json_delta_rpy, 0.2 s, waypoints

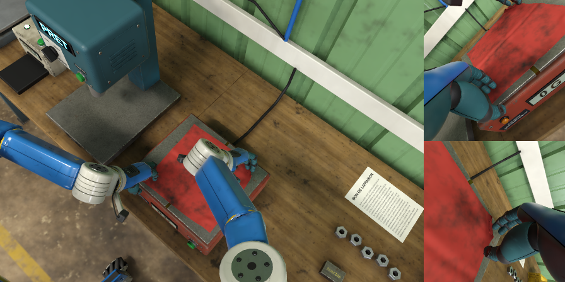R 662 -82 33, -5 -37 -93, 100 0 -6, 40, tips 14 40 124, 21 95 126, 4 95 125. L 463 102 18, -5 0 -100, -100 0 5, 41, tips 16 -39 124, 21 -95 125, 4 -95 125. Base. Camera 305 -215 937, 39 26 -89, 65 -76 6

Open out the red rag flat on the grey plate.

{"right": {"position": {"x": -1.3, "y": 1.5, "z": -12.0}, "rotation": {"roll": 0.9, "pitch": -0.1, "yaw": 0.0}, "thumb": {"thumb_x": -0.2, "thumb_y": -0.8, "thumb_z": -0.3}, "index": {"index_x": 0.0, "index_y": -0.7, "index_z": 0.2}, "middle": {"middle_x": -0.2, "middle_y": -0.2, "middle_z": 0.8}}, "left": {"position": {"x": -0.1, "y": 0.0, "z": -3.7}, "rotation": {"roll": 0.0, "pitch": 0.2, "yaw": 0.0}, "middle": {"middle_x": -0.1, "middle_y": 0.0, "middle_z": 0.1}}}
